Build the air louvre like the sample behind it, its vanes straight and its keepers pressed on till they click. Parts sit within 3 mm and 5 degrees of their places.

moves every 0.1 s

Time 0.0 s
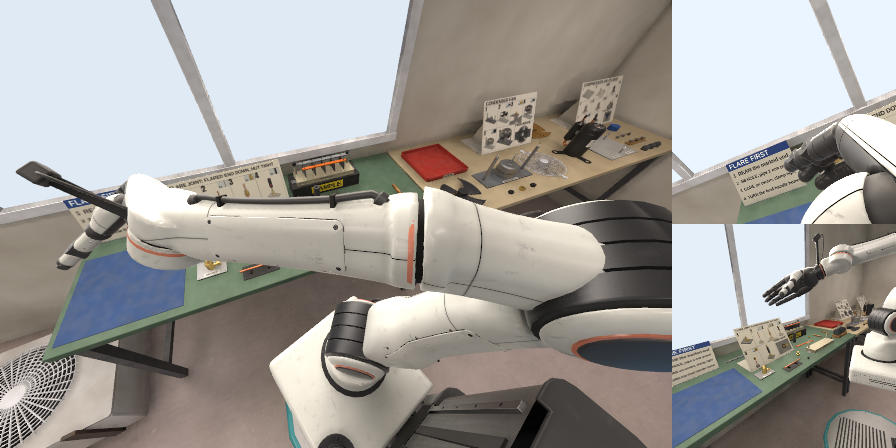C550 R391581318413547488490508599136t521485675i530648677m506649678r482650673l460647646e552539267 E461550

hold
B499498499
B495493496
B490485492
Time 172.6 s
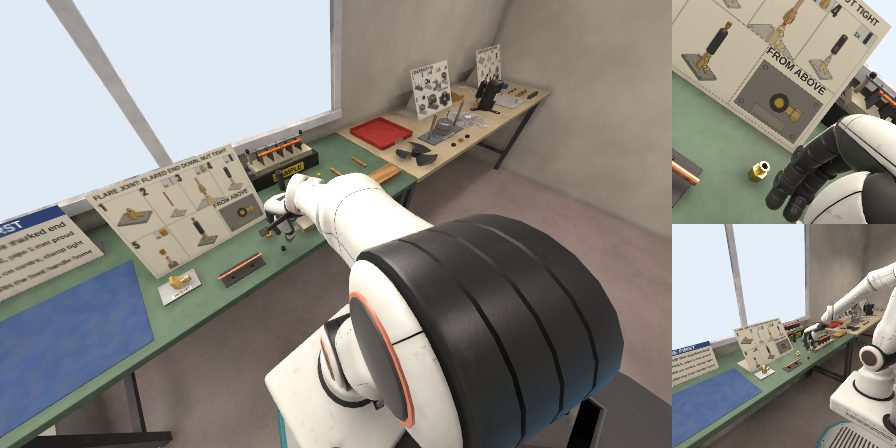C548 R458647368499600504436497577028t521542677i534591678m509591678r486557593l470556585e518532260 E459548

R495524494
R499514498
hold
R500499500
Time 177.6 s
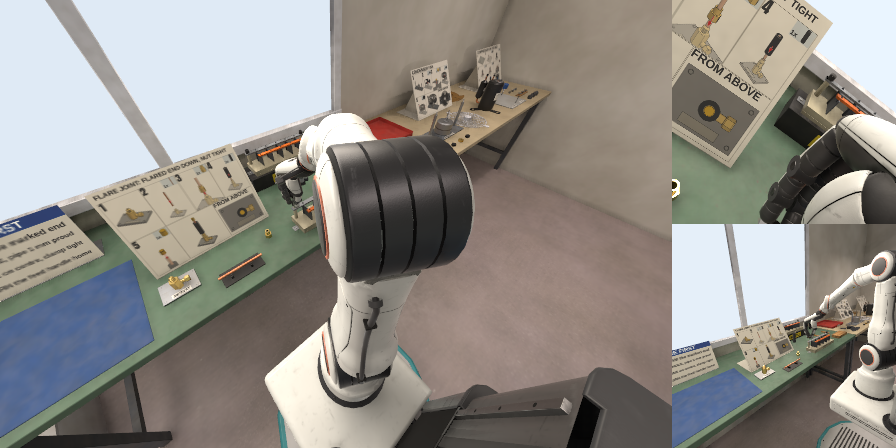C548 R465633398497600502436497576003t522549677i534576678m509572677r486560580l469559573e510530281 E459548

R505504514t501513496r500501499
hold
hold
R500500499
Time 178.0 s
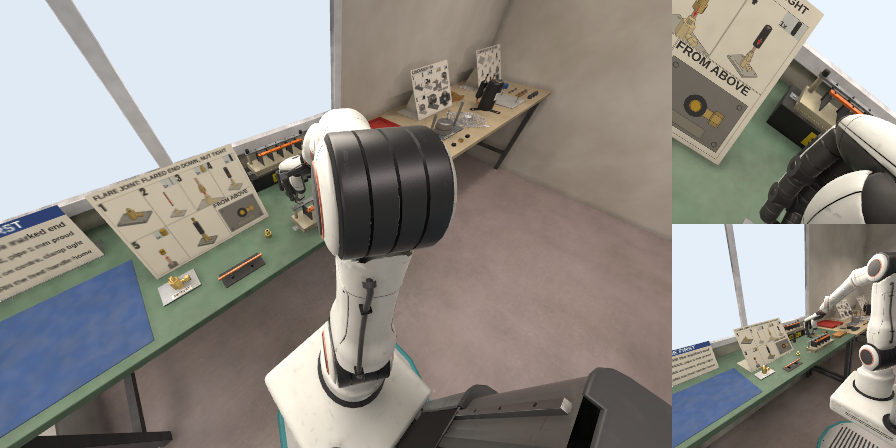C548 R467634402497600502436497577003t523549677i534576678m509571677r486561580l469559573e510530285 E459548

hold
R497502499
R492505497
R490508497
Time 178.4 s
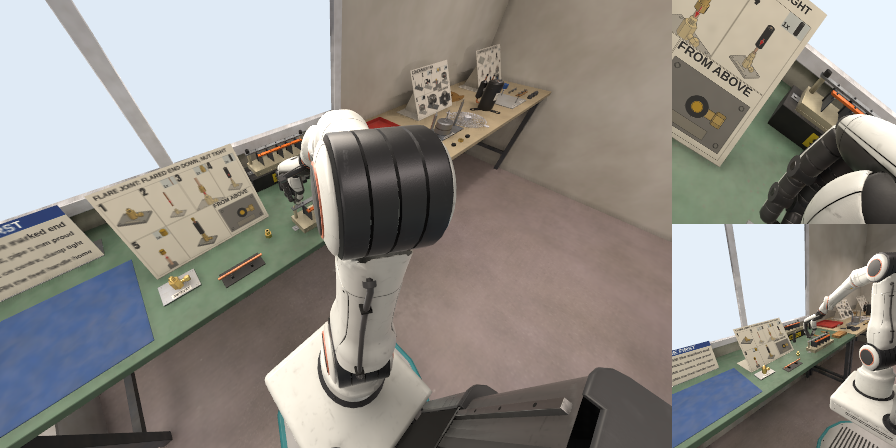C548 R465634402497600503436496577003t523549677i534576678m509571677r486561580l469559573e509530285 E459548

R494508498
R499506499
R501505500t502513496m499494497
R500505500
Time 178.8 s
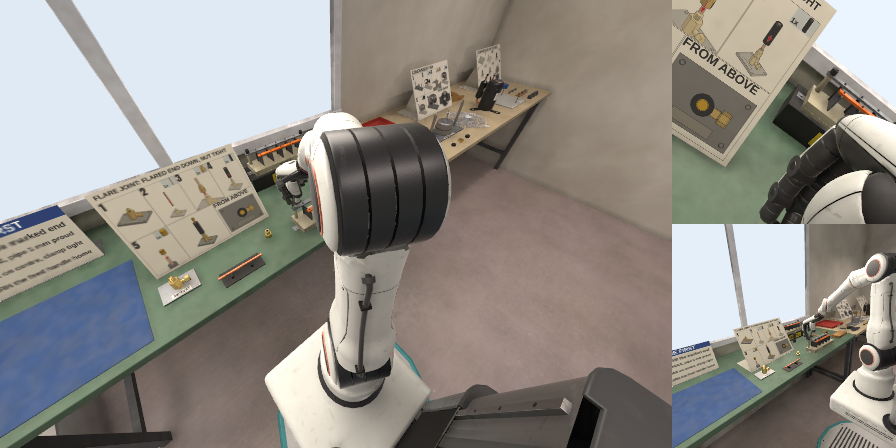C548 R463638402498600503436496577003t523549677i534576678m509571677r486561580l469559573e509530286 E459548

R500506499
R500505499
hold
R500502499
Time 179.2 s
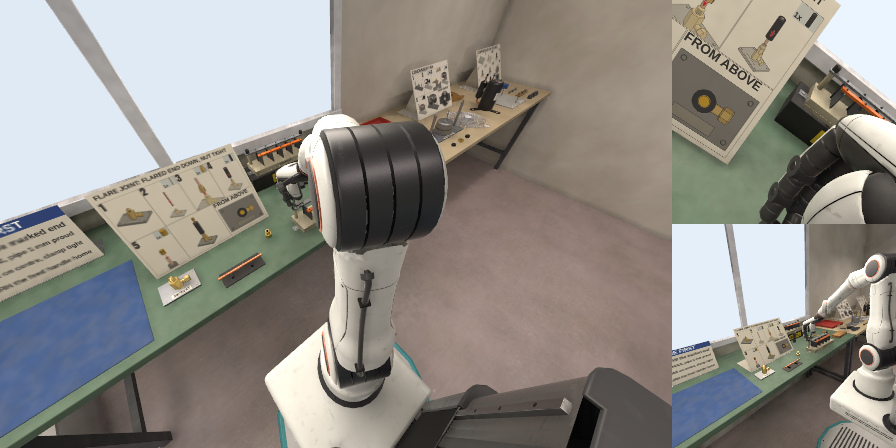C548 R463640402498600503436496577003t523549677i534576678m508570677r486561580l469559573e509531287 E459548

hold
hold
Rt501507499i499495499m500498499
Rt500501500i500499500m500499500
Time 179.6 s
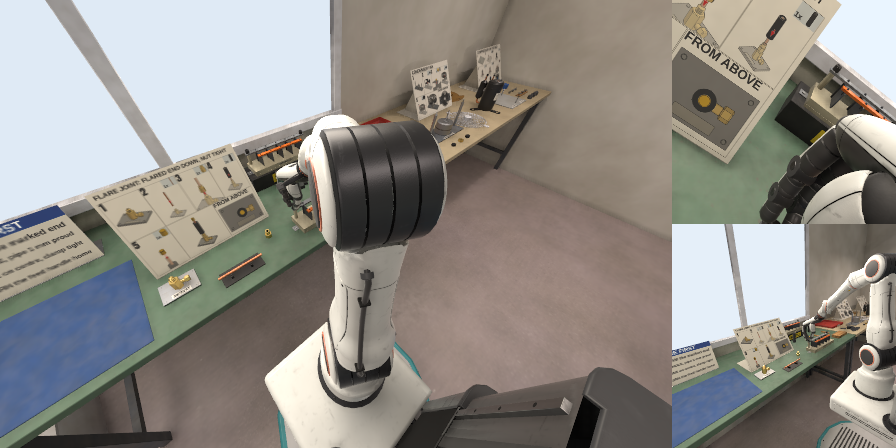C548 R463640402498600503436496577003t523549677i535576678m508571677r486561580l469559573e509531287 E459548

R500499499t500499500i500501500m500501500
Rt500499500i500502500m500502500
Rt500499499i500502499m500503499
Rt500498500i500502500m500503500
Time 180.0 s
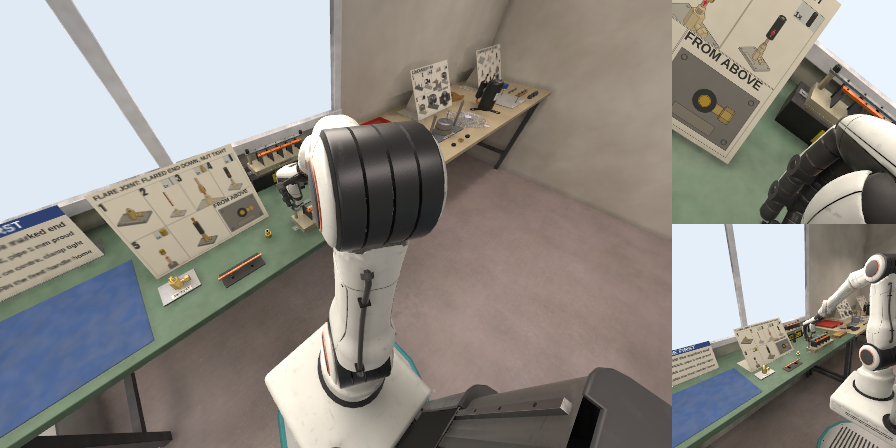C548 R463640401498600503436496577007t523547677i535579678m508573677r486561580l469559573e509531287 E459548

Rt499493500i499511500m500513501r500499502l501498503
Rt499494500i499511500m500518501r500497509l500499505
Rt499497500i499507500r500499507l501496506
Rt499502500i500502500m500505501r500499504l501498507
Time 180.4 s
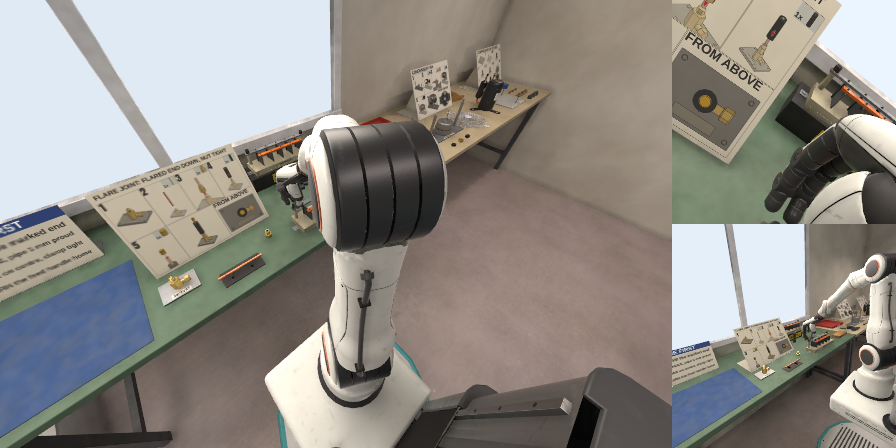C548 R463640401498600503436496577028t522541677i534589678m508590677r486558587l469557578e509531287 E459548

R501495500m501499501r500500503l501499506
R501485499t500502499
R498481502r500500503l500500502
R494487509r500500503l500500501
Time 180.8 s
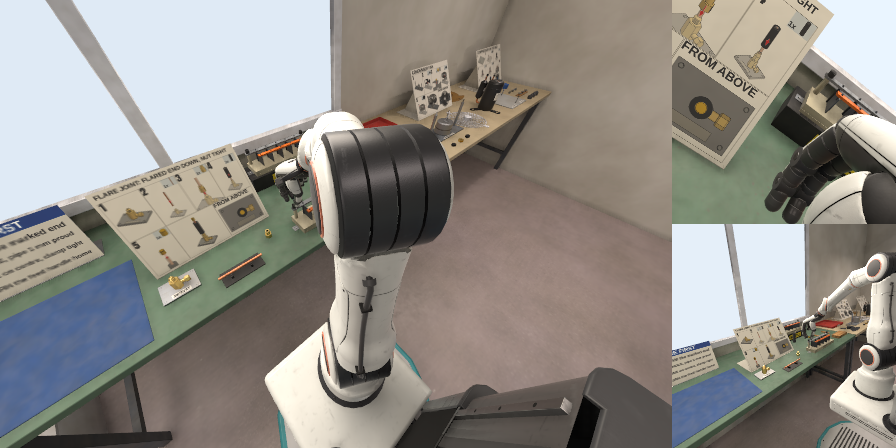C548 R463635402497600503436496577024t522544676i534589678m509589678r486558590l470555584e509530286 E459548

R491497514
R493504512r500499502
R496508507
R499508502r500499501
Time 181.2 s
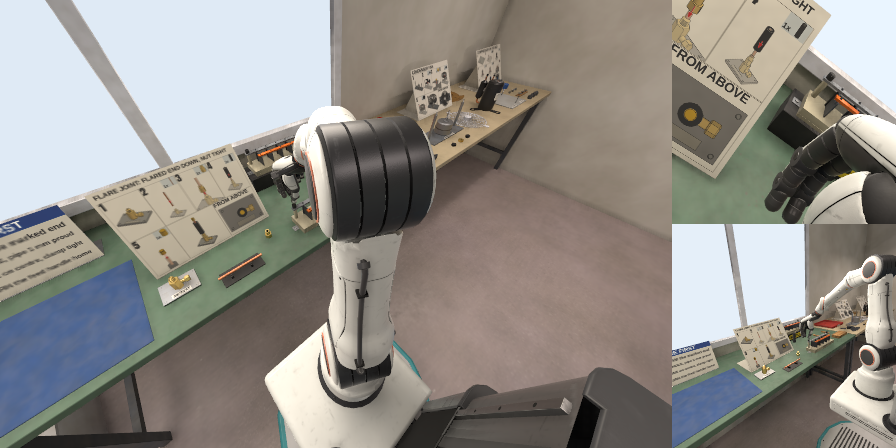C548 R460636407498600502436497577024t522544676i534589678m509589678r486557593l469555584e508531291 E459548

R500508500
R500509500
R500511500t499500501
hold
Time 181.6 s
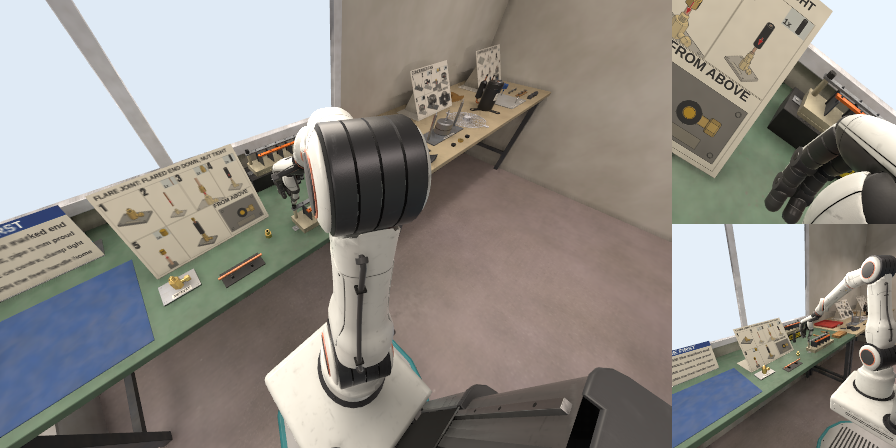C548 R460638408498600502436497577025t523543676i534589678m509589678r486557593l469555584e507531293 E459548

hold
Rt498500501
hold
R500507499t497500501
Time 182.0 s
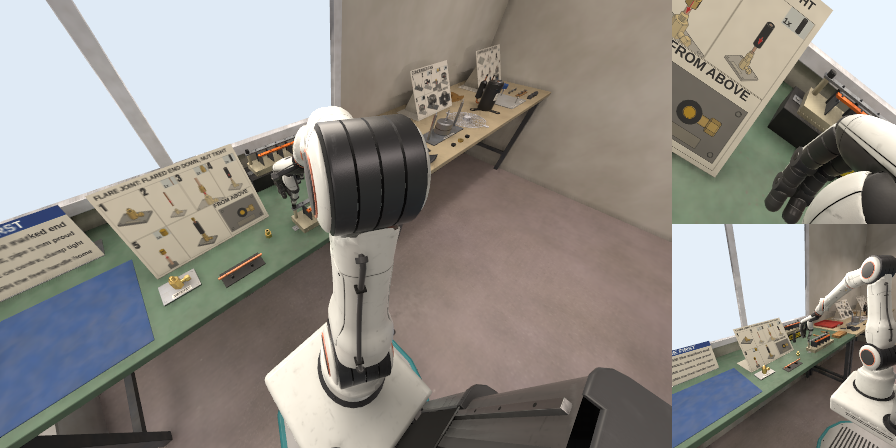C548 R460637408498600502436497577024t523544677i534589678m509589678r486557593l469555584e507531293 E459548

R500501498t497500500
R502496494
R506495489t497499500
R509498486t500499500
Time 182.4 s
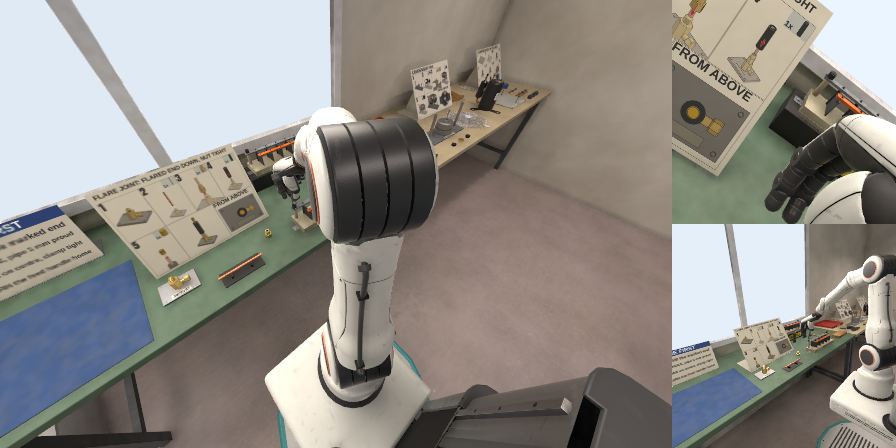C548 R461636405498600502436497577024t520544677i534589678m509589678r486557593l469555584e508531289 E459548

R509505487t501499500
R506510491
R502512496
R500511499t501500500
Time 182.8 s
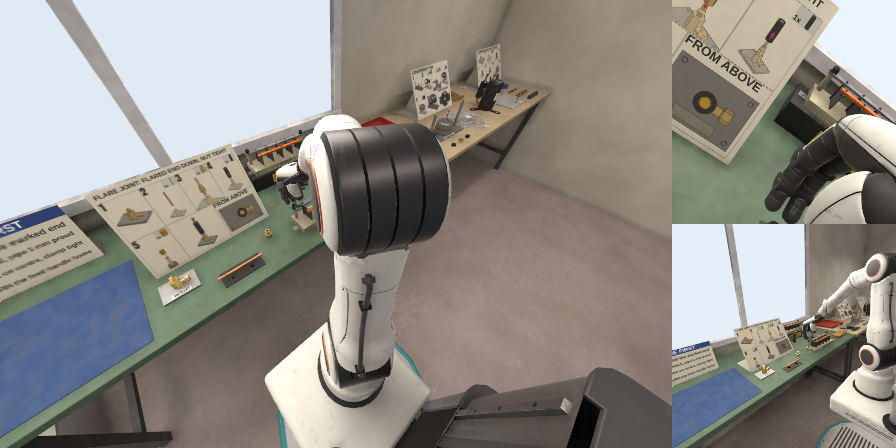C548 R464640401497600503436496577025t520543677i534589678m509589678r486557593l469555584e509530287 E459548

R500506500
hold
hold
Rt500504500i500497500m500497500
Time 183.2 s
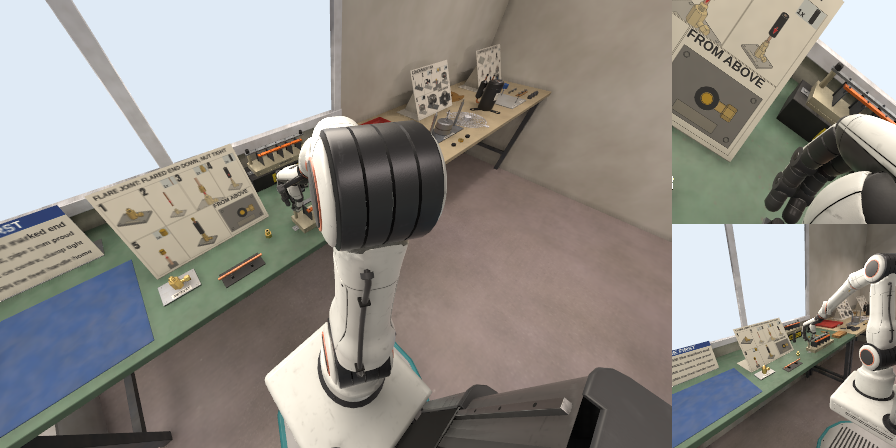C548 R464642401498600503436496577024t521543677i534589678m509589678r486557593l469555584e509531287 E459548

Rt500507500i500494500m500494500
Ri500494500m500494500
Rt500506500i500494500m500494500
Rt500506500i500494500m500494500
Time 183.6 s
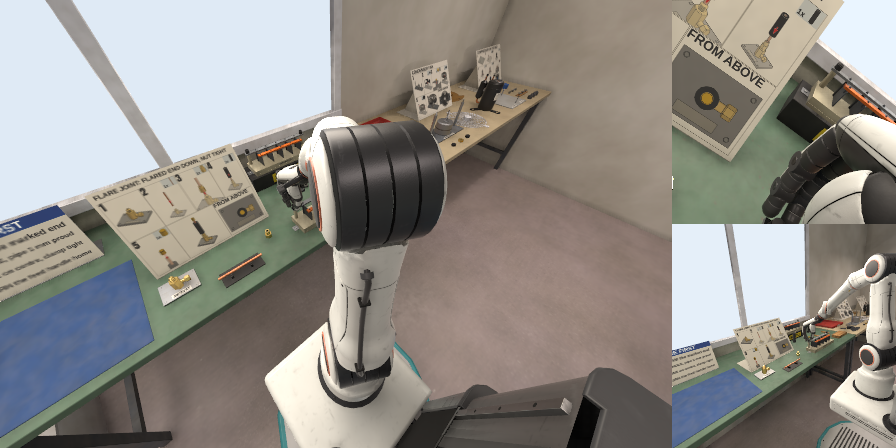C548 R464642401498600503436496577010t521550677i534582679m509582679r486557593l469555584e509531287 E459548

Rt500501499i500493499m500494499
Ri500493499m500499499
R500498499t500506498i499498499m499497498
R501497499t501511498i499499499m499496498r500500498l501501498
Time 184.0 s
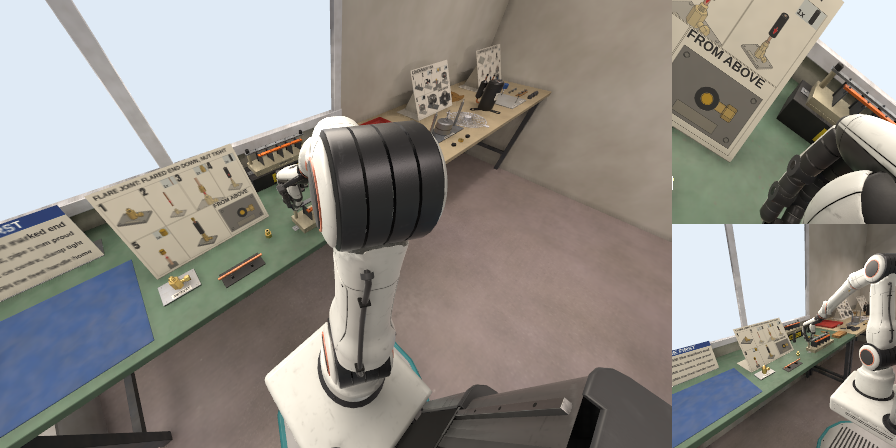C548 R464641401498600503436496577006t521551677i534578678m509580678r486557593l469555584e509531287 E459548

R501497499t501512497i499498499m499495498r500500496l501501496
Ri499496499r500500496
Rm500494498r500500496l501501496
Rr500500496l501501497
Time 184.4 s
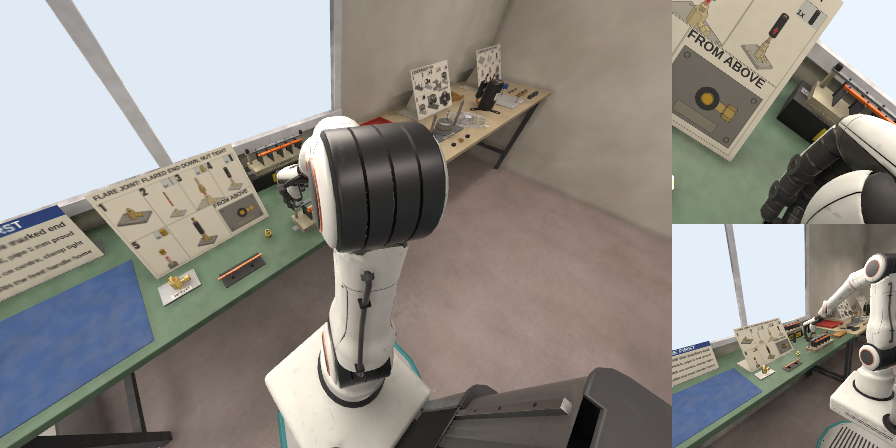C548 R464641401498600503436496577005t521553677i534578678m509580678r486557588l470557579e509531287 E459548

Rt500507498m500496498
Rt500503499i500499499m500499499r500500501l500500501
Rt500500499i500501500m500501500r500500503l500499502
Rt500499500i500502500m500501500
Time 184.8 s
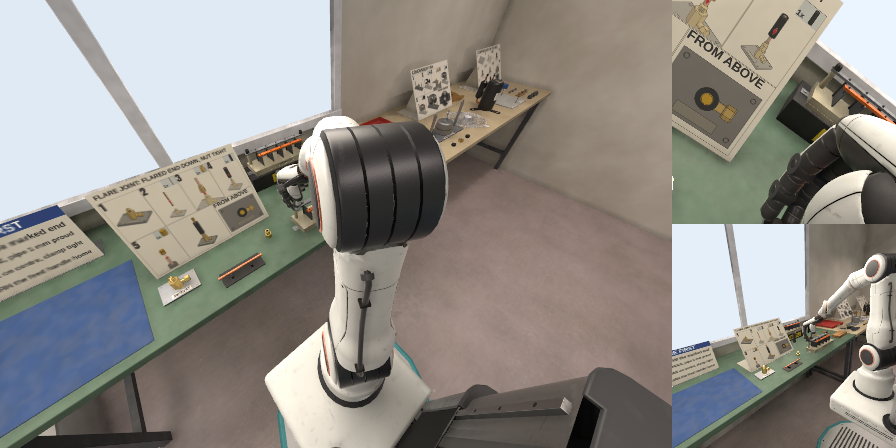C548 R464641401498600503436496577008t521551677i534579678m509581679r486557589l470556580e509531287 E459548

Rt500499500i500502500m500502500
Rt500498500i500502500m500503500
Rt500496500i500506500m500505500l500500501
Rt500491500i500511500m500509500r500500502l500500502
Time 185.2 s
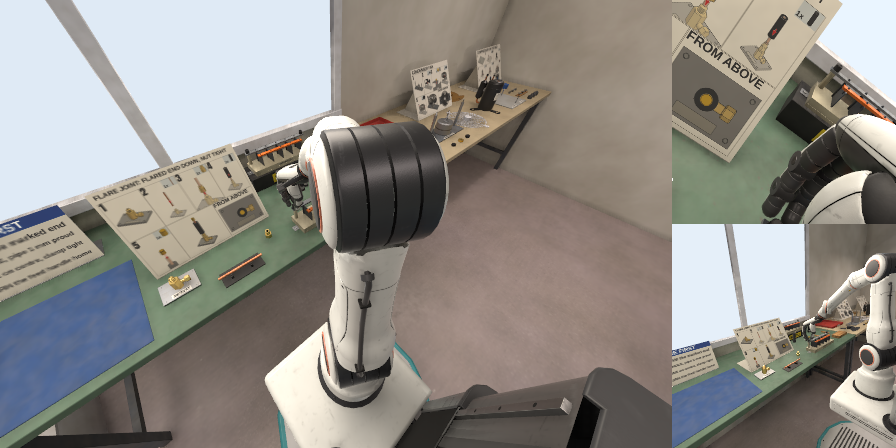C548 R464641401498600503436496577016t521547677i534584678m509585679r486557589l470556580e509530287 E459548

Rt500491500i499511500m500509500r500500503l500500502
Rl500500502
Rr499500502l500500502
hold
R500498500m500500499r500500501l501499502
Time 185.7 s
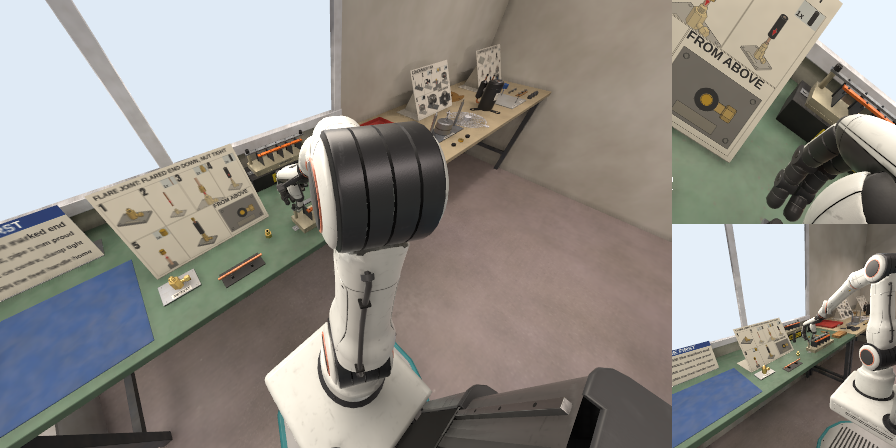C548 R464641401498600503436496577032t521540677i533593678m509593679r486557593l469556583e509531287 E459548

R500487500r500500501
R501474500
R505466502
R510466505501500499500
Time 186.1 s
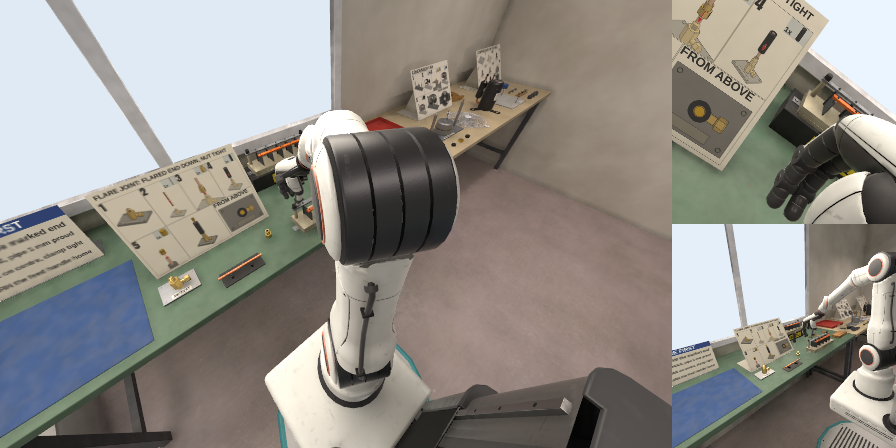C548 R464632401497600503436496577032t521539677i533593678m509593678r486557594l470555585e510530283 E459548

R521470512503500499500
R531475518504500499500
R539481523504500499500
R542485525505500498500
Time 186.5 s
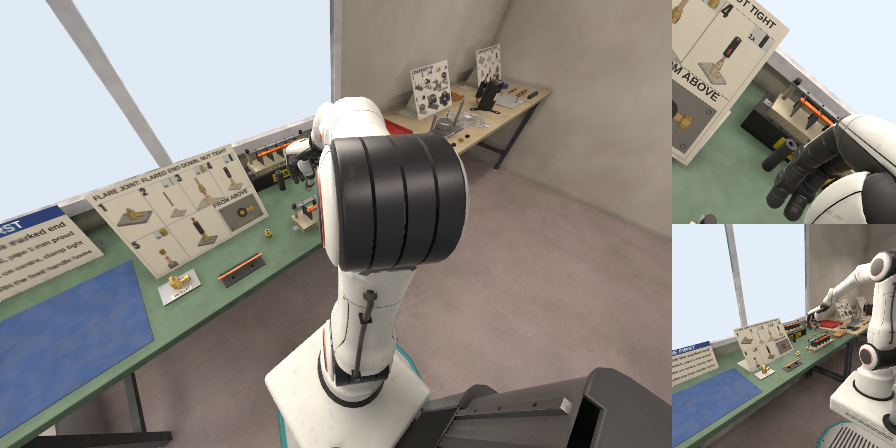C548 R476620409499600509436492576032t521539677i533593678m509593678r486557594l470555585e511530282 E459548

R544489526505500498500
R545491526506500498500
R545492526506500498500
R544492526506501498500
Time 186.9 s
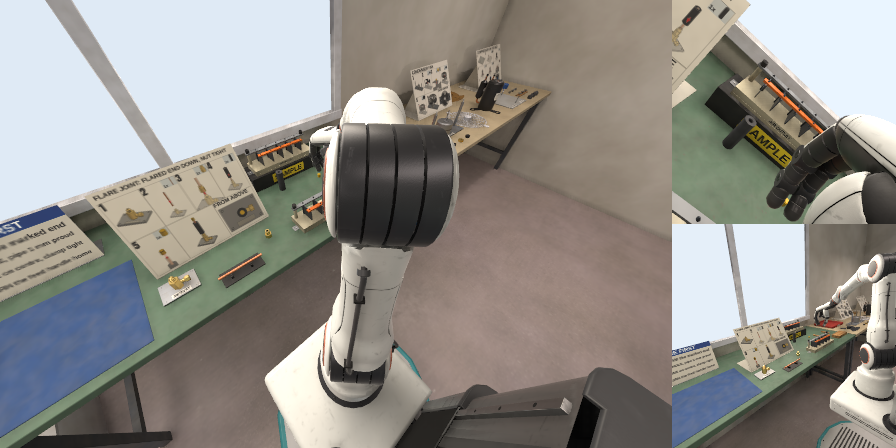C548 R496616420501599517435488575032t521539677i533593678m509593678r486557594l470555585e512531288 E459548

R544492526506501498500
R545492526507500498500
R545492526507500498500
R545492526506501498500
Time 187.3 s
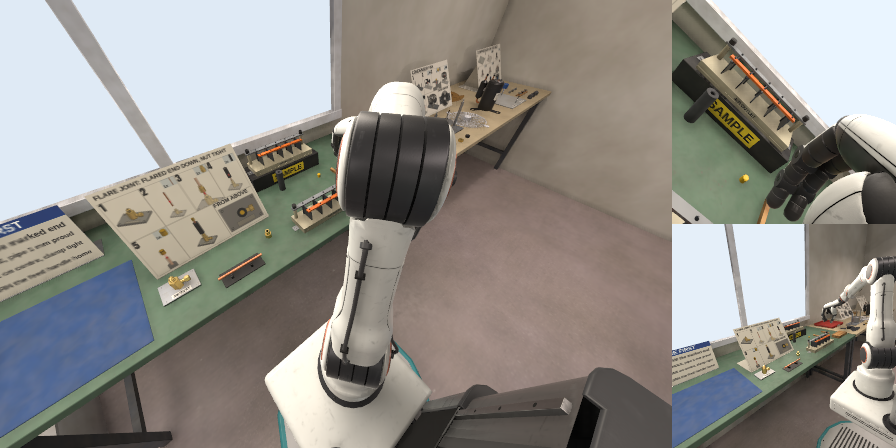C548 R515613432503597526435482574032t521539677i533593678m509593678r486557594l470555585e516532297 E459548

R544493526506501498500
R541493524506501499500
R534494520505501499500
R525495515504500498500
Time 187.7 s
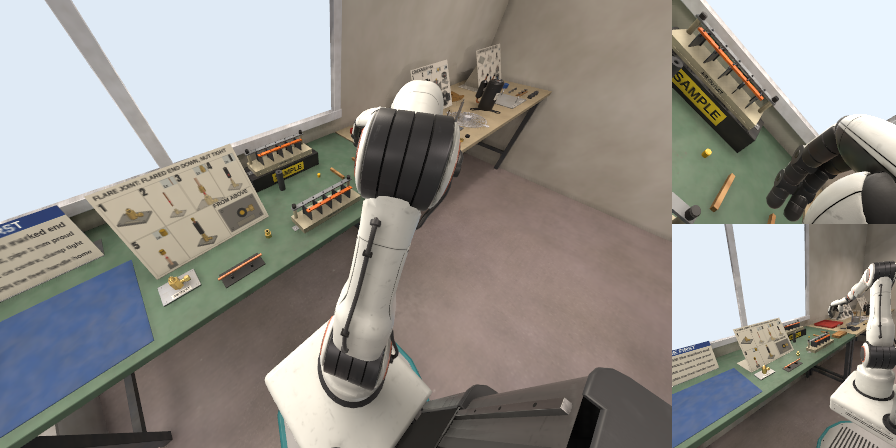C548 R533610443504594533435478573032t521539677i533593678m509593678r486557594l470555585e521535306 E459548

R513497508503500499500
hold
hold
hold
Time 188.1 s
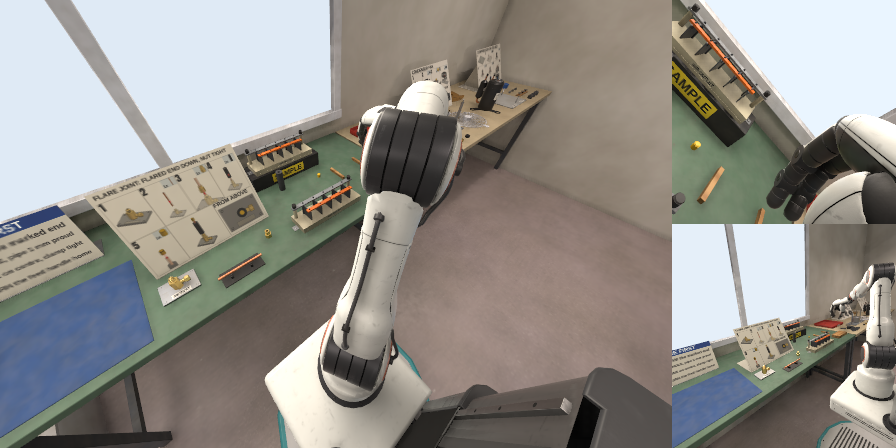C548 R537609446505594535435476572032t521539677i533593678m509593678r486557594l470555585e523536308 E459548

hold
hold
hold
R499498498
hold
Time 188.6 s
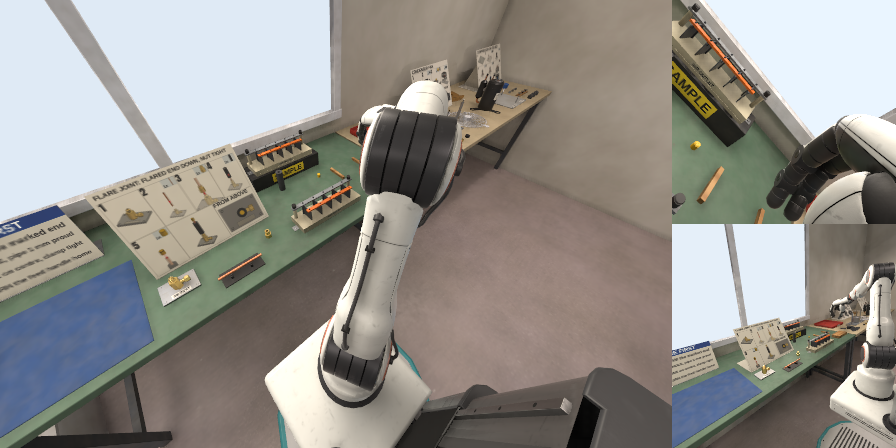C548 R537609445505594535435476572032t521539677i533593678m509593678r486557594l470555585e522536307 E459548

hold
hold
hold
hold
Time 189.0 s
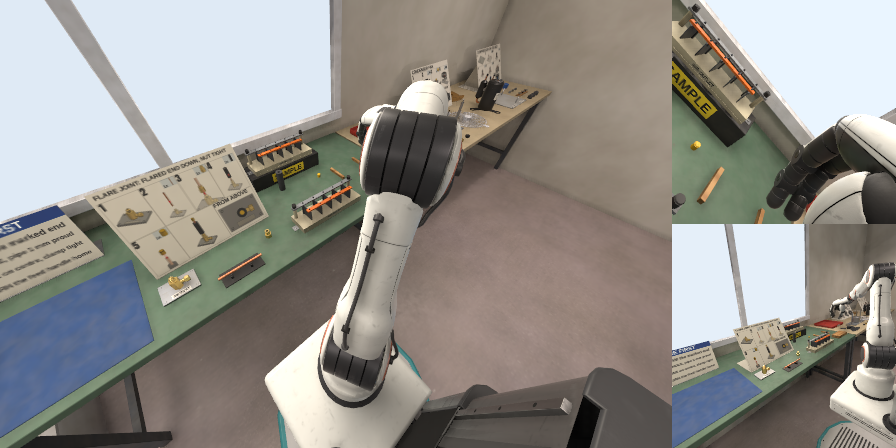C548 R536609445505594535435476572032t521539677i533593678m509593678r486557594l470555585e522536307 E459548

hold
hold
hold
hold
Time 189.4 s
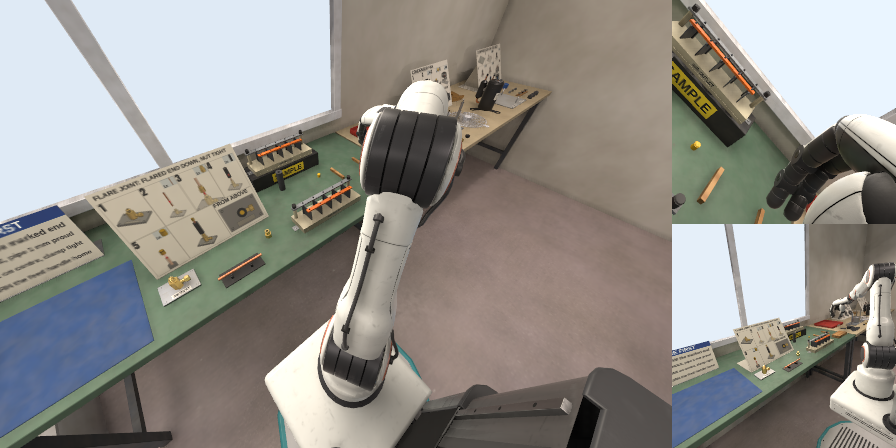C548 R536609445505594535435476572032t521539677i533593678m509593678r486557594l470555585e522536307 E459548

done
